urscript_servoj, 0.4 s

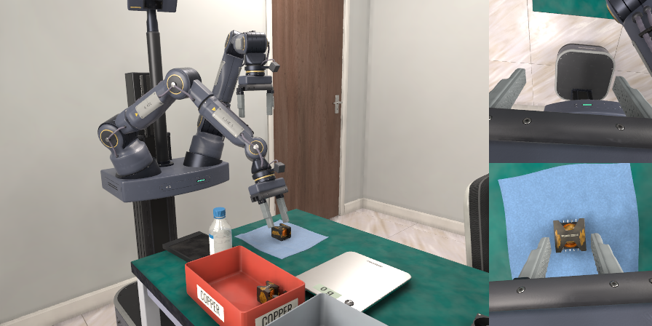R joints -34 72 -13 70 -34 30 54, 619 58 49, 42 0 -91, 1 -100 0, 50. L joints -19 15 4 90 -19 84 27, 421 148 355, 0 0 -100, 0 -100 0, 110. Torso joints 461. Camera 1345 -614 431, -78 59 -20, 61 79 -3
servoj([-0.5885, 1.2481, -0.2344, 1.2249, -0.5860, 0.5248, 0.9427]) # right
rq_move(139) # right
servoj([-0.3397, 0.2595, 0.0648, 1.5722, -0.3402, 1.4597, 0.4671]) # left
rq_move(0) # left
set_torso([0.461])

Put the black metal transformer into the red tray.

servoj([-0.5663, 1.3030, -0.2370, 1.1753, -0.5868, 0.5078, 0.9371]) # right
